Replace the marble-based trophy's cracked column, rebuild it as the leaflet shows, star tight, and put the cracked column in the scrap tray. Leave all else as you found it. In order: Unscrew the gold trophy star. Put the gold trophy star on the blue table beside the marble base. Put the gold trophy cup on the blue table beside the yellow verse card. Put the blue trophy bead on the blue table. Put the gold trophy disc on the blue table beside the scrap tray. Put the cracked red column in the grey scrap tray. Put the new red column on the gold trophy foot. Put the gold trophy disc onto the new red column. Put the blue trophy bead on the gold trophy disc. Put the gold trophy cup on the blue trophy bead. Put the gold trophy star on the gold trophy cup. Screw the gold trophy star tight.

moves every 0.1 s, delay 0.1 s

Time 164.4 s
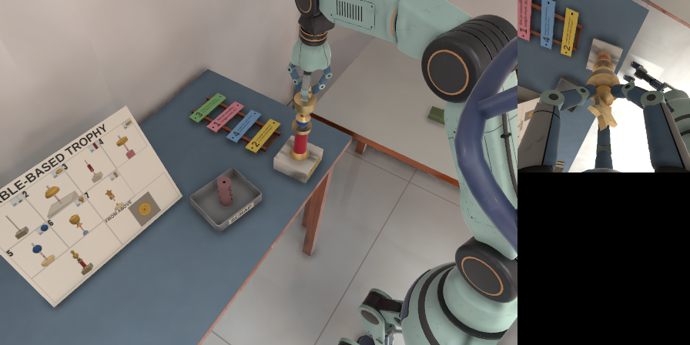C552 R530669448500600500574500432027t500478646i518511646m482511646e578592376

hold
Ri503501500m498501500
Rt500498500i503501500m498501500
R500500500500496500500i503501501m498501501
R500500500500476500500t500498501i502501501m498501501
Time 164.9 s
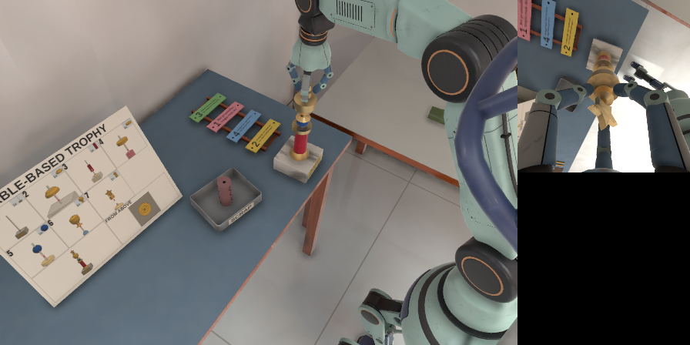C552 R530669448500600500574500433034t500475646i521512646m479513646e578592376

R500500500500454500500
R500500500500444500500i501501500m499500500
R500500500500441500500
R500500500500441500500
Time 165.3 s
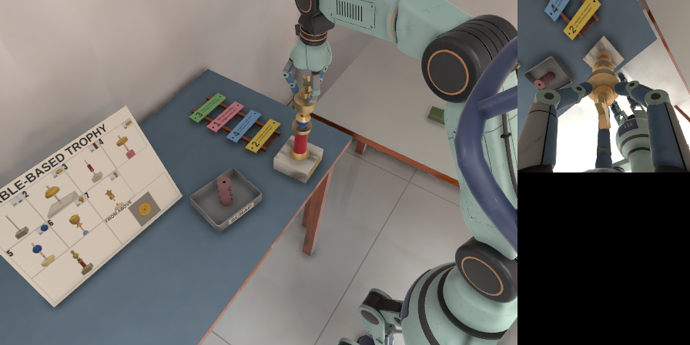C552 R530669448500600500600500495037t500473647i523513647m477513646e578592376

R500500500499441500500
R500500500499442500500
R500500500500441500500
R500500500500441500500
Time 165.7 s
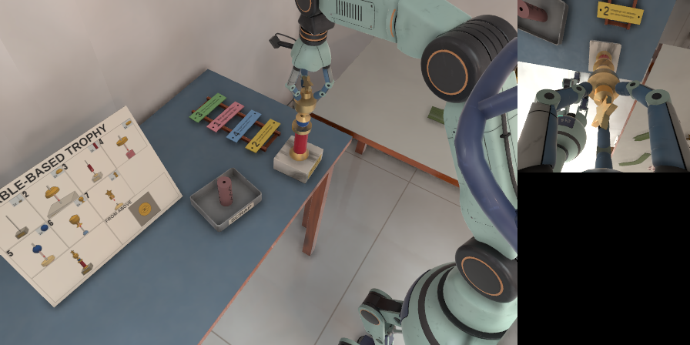C552 R530669448500600499566500575038t500473647i523514646m477513646e578592376

R500500500500441500500
R500500500500442500500
R500500500500442500500
R500500500500441500500
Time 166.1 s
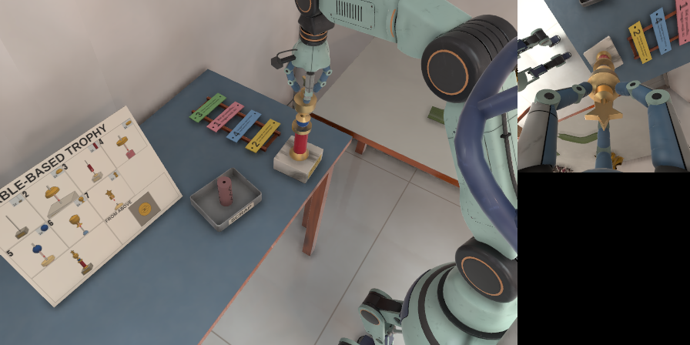C552 R530669448500600500483500599038t500473647i523514646m477513646e578592376

R500500500500441500500
R500500500500441500500
R500500500500441500500
R500500500500442500500
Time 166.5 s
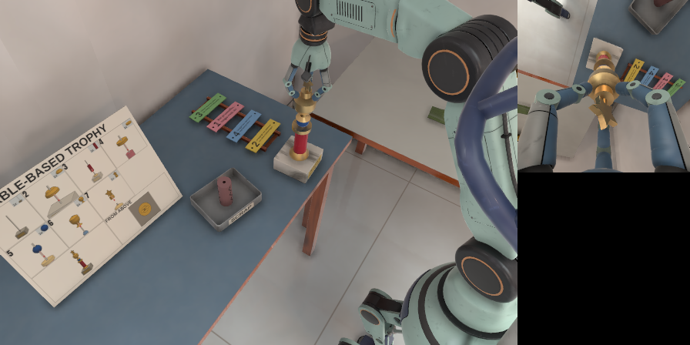C552 R530669448500600500412500548038t500473647i523514646m477513646e578592376

R500500500500441500500
R500500500500442500500
R500500500500442499500
R500500500500441499500
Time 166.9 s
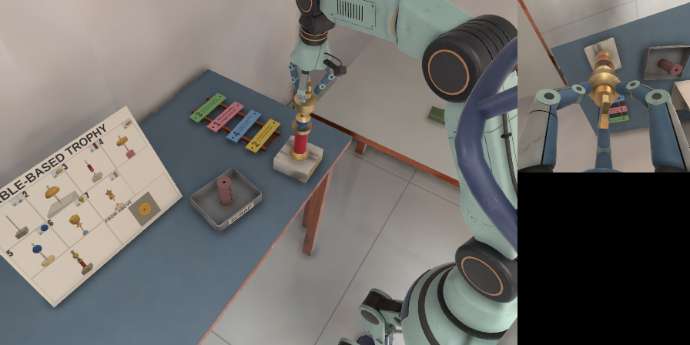C552 R530669448500600500407500462038t500473647i523514646m477513646e578592376

R499500500500441500500
R500500500500442500500
R500500500500441500500
R500500500500442500500
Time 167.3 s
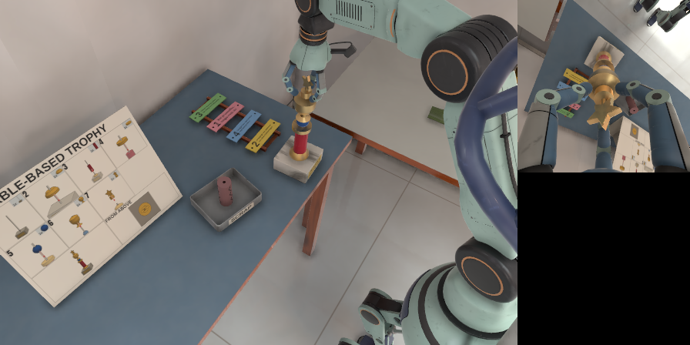C552 R530669448500600500472500404038t500473647i523514646m477513646e578592377

R500500500500446500500t500506500i495497500m505497500
R500500500500467500500i490494500m509495500
R500499500500488500500t500506499i491495500
Rt500506500i496497500m504498500
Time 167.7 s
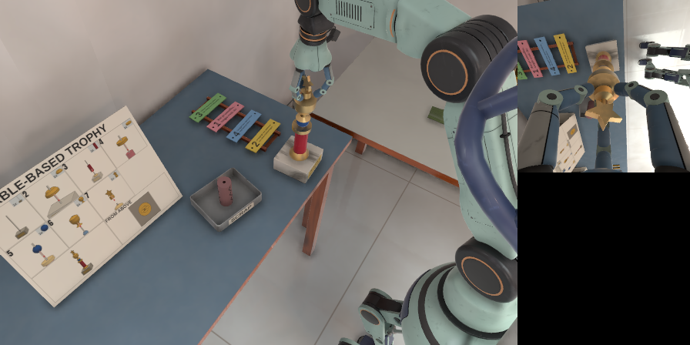C552 R530669448500600500534500406027t500478647i518510647m482511647e578592377

R500500500t500503499i497498498m503498498
Rt500508496i490494494m510494494
Rt500512493i483491490m517490490
Rt500514494i482490490m518490490
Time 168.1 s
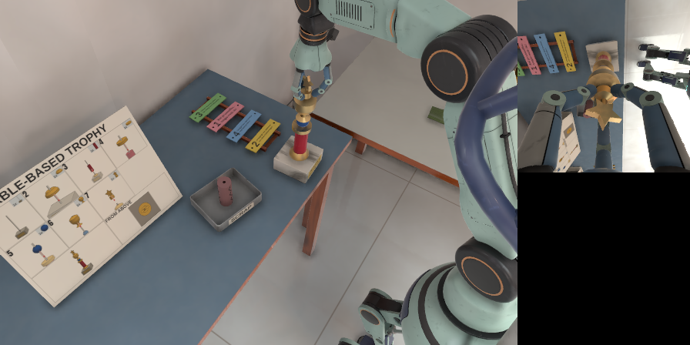C552 R530669448500600500535500406023t500481646i517509646m483509646e578592376

R500499500500504501500t500513494
R500499500500525500500
R500499500500547500500
R500499500500557500500
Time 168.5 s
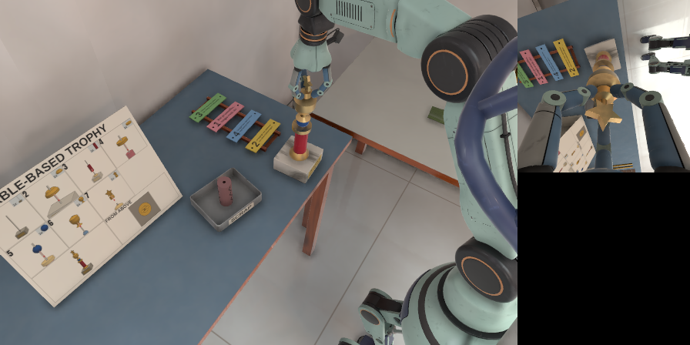C552 R530669448500600500499500400022t500481646i517509646m484510646e578592376

R500499500500559500500
R500499500500558500500
R500499500500559500500
R500500500500558500500
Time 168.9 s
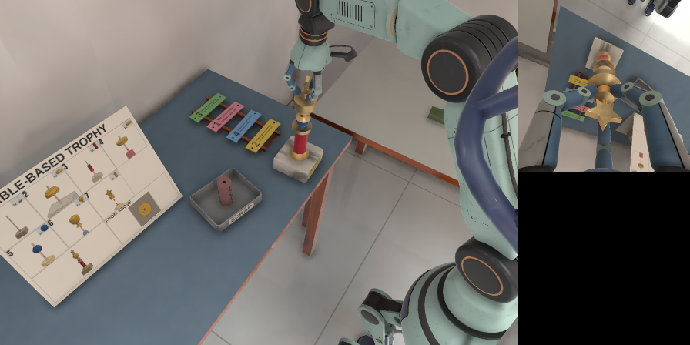C552 R530669448500600500421500439022t500481646i517509646m484510646e578592376

R500500500500558500500
R500500500500558500500i481492490
R500500500500558500500
R500500500500559500500
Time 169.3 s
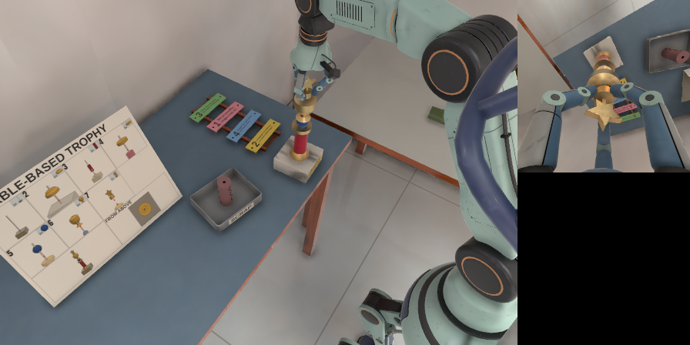C552 R530670448500600500403500523022t500481646i517509646m484510646e578592376

R500500500500559500500
R500500500500559500500
R500500500500559500500
R500500500500559500500
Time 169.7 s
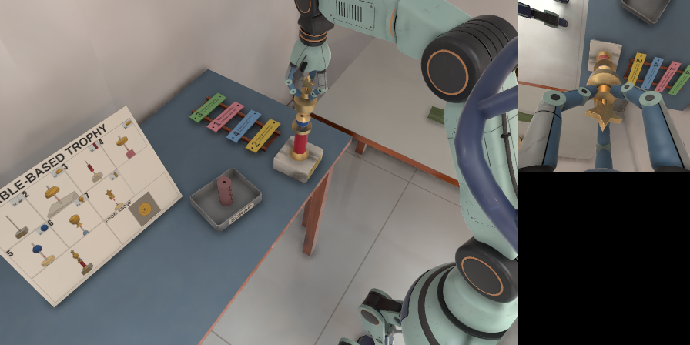C552 R530670448501600500457500590022t500481646i517509646m483510646e578592376

R500500500500559500500
R500499500500558501500
R500499500500558501500
R500500500500559500500
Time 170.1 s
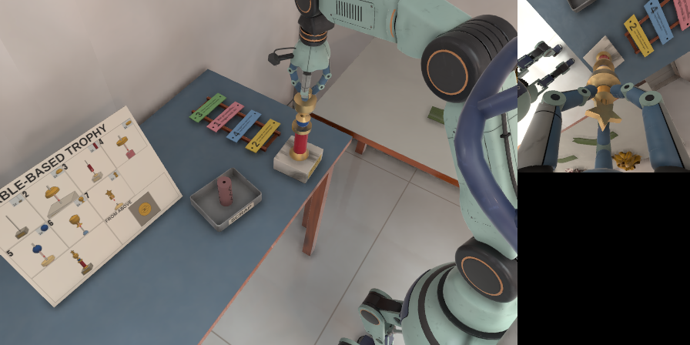C552 R530670448500600500544500590022t500481646i517509646m483510646e578592376

R500500500500559500500
R500500500500558500500
R500500500500558500500
R500500500500559500500i482492490m518492490
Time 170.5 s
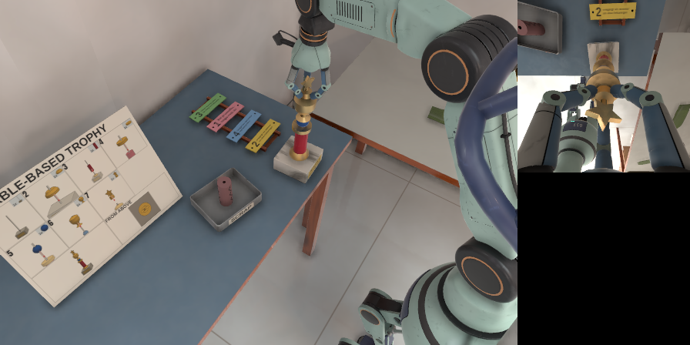C552 R530670448500600500597500523022t500481646i516509646m483510646e578592376

R500500500500559500500
R500500500500558500500
R500500500500555500500
R500500500500533500500
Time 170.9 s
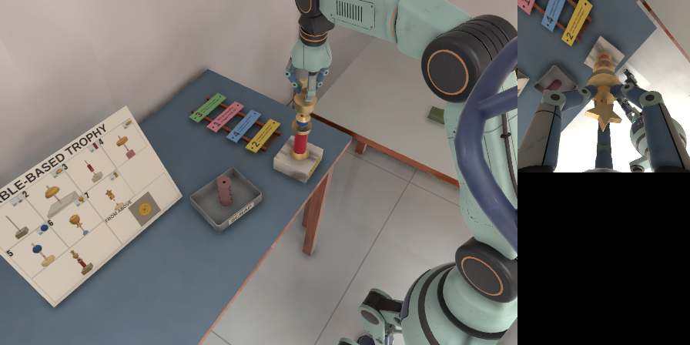C552 R530670448499600500580500440022t500481646i517510646m484510646e578592376

R500500500500512500500
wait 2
Rt500509496i486495494m513493494
Rt500503499i495498498m505498498
Rt500499500i501500500m499501500
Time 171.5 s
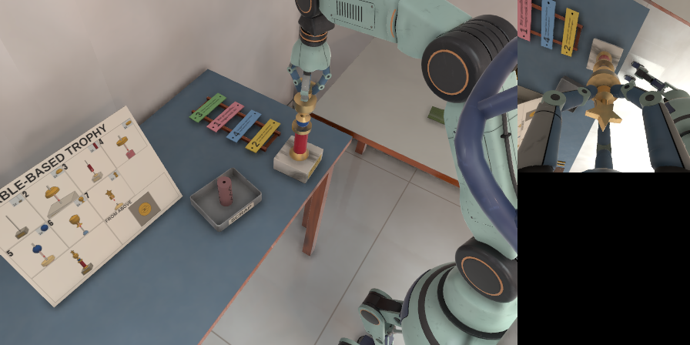C552 R530670448499600500573500432024t500480646i518510646m483511646e578592376

Rt500497500i503501500m497502500
Rt500495500i504502500m496502500
Rt500493500i505504500m495503500
Rt500495500i504503500
Rm497501500
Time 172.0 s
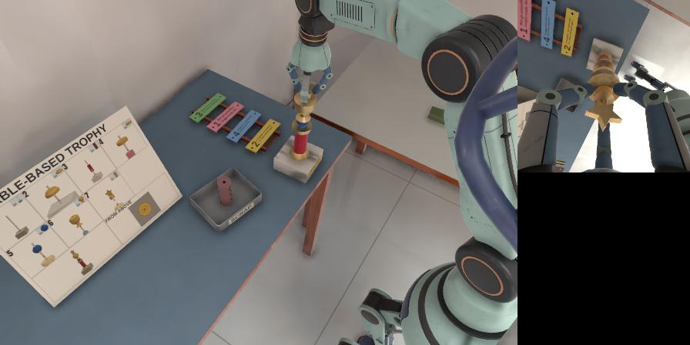C552 R530670448499600500573500432036t500474646i522513646m478513646e578592376

R500500500500496500500
R500500500500475500500
R500500500500453500500
R500499500500444500500
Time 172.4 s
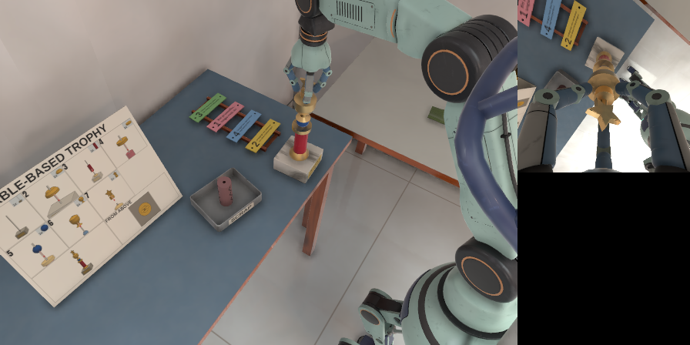C552 R530670448500600500593500464038t500473646i523514646m477513646e578592376

R500499500500442500500
R500500500500442500500
R500500500500442500500
R500500500500442500500
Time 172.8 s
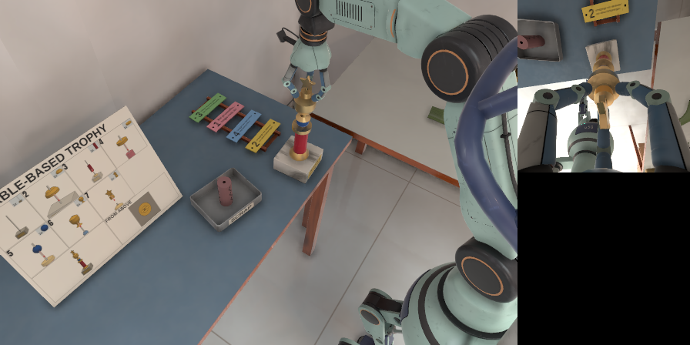C552 R530670448500600500587500549038t500473646i523514646m477513646e578592376

R500500500500442500500
R500500500500442500500
R500500500500442500500
R500500500500441500500
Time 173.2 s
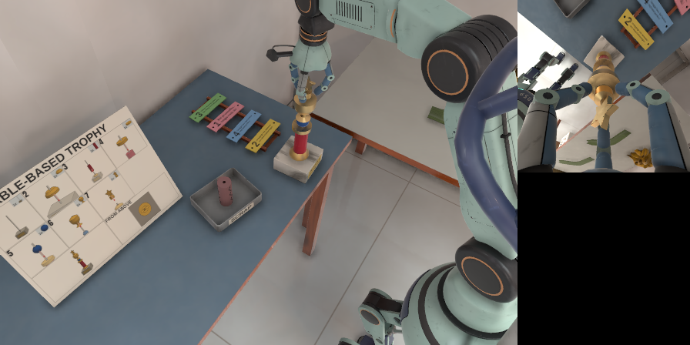C552 R530670448500600500516500599038t500473646i523514646m477513646e578592376

R500500500500441500500
R500500500500442500500
R500500500500442500500
R500500500500442500500
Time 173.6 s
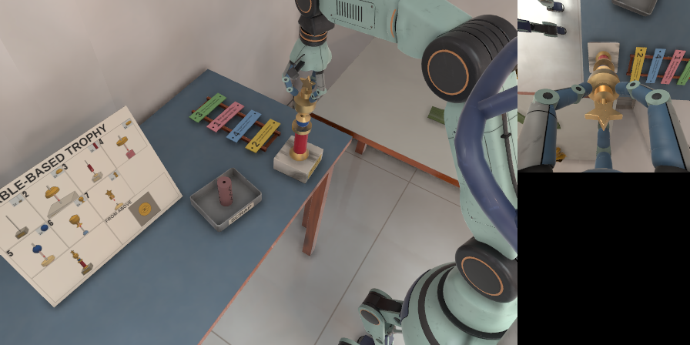C552 R530670448500600500433500575038t500473646i523514646m477513646e578592376

R500500500500441500500
R500500500500441500500
R500500500500442499500
R500500500500442499500
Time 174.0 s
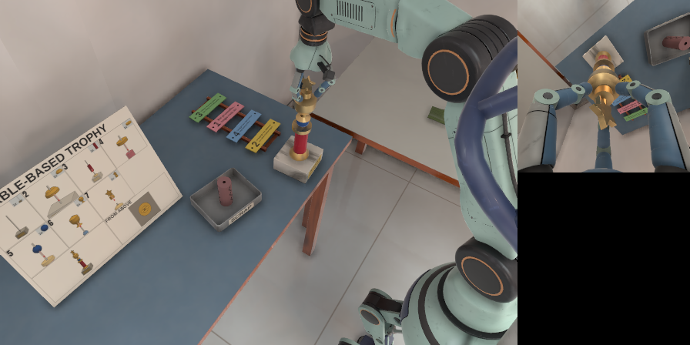C552 R530670448500600500400500495038t500473646i523514646m477513646e578592376

R500500500500441500500
R500500500500442500500
R500500500500442500500
R500500500500441500500
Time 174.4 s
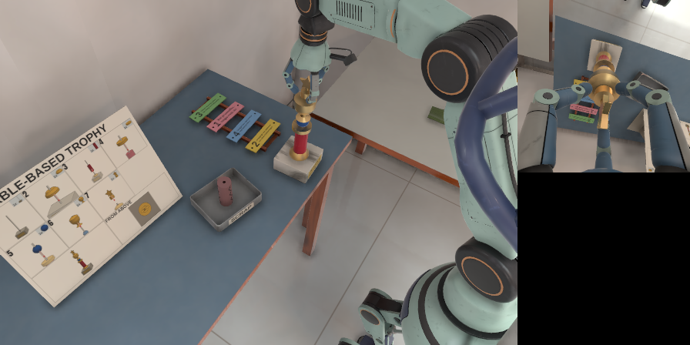C552 R530670448500600500441500419038t500473646i523514646m477513646e578592376

R500500500500441500500
R500500500500441500500
R500500500500446500500t500505500i495497500m505497500
R500500500500467500500t500502501i499499500m501499500
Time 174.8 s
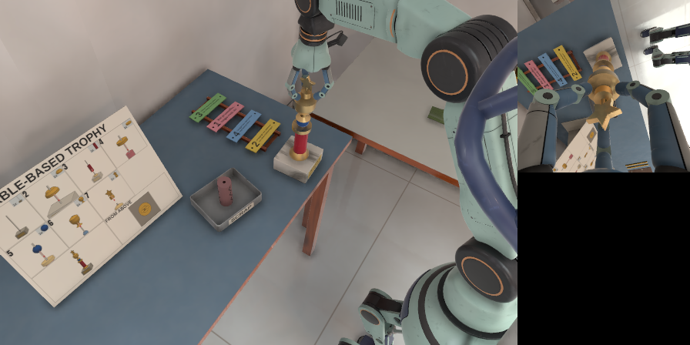C552 R530670448500600500525500403037t500474646i523513646m477513646e578592377

R500500500500488500500t500505498i493496497m507496497
Rt500504500i496498500m504498500
Rt500504500
Ri501501501m497502501
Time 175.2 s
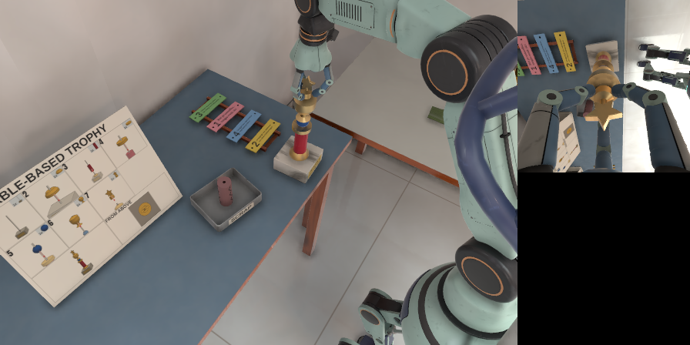C552 R530669448500600500535500406026t500479646i518511646m482510646e578592377

Rt500501500i498498499m502499499
Rt500506497i491494495m509495495
Rt500510495i486492493m515492493
Rt500507496i490494495m510494495
R500500500500504500500
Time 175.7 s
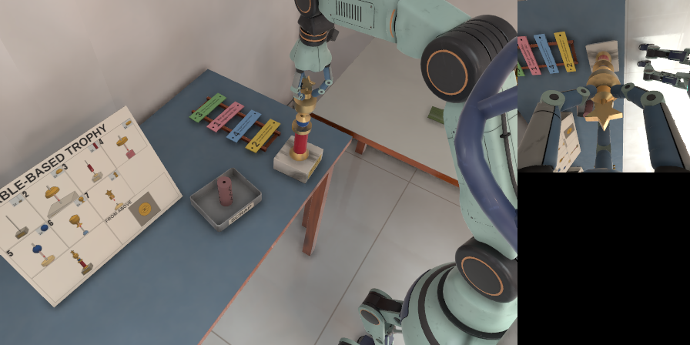C552 R530670448500600500535500406023t500481646i517510645m483510645e578592377

R500499500500524500500
R500499500500546500500t500507497i490495495m510494496
R500500500500555500500t500508497i488494495m510494495
R500500500500557500500t500510496i487493493m512493494
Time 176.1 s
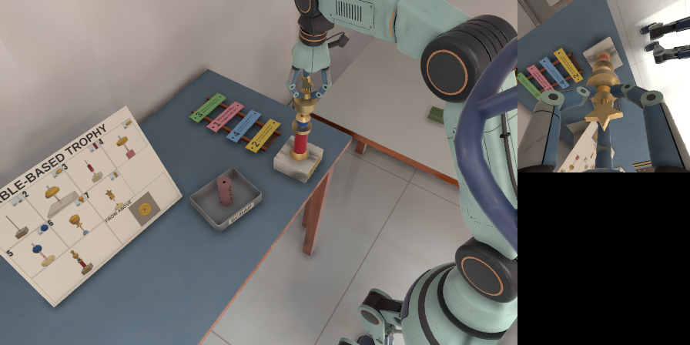C552 R530670448500600500477500403023t500480645i517509645m483510645e578592377

R500500500500557500500t500511495i485492492m514492492
R500500500500557500500
R500500500500558500500m513491493
R500500500500558500500
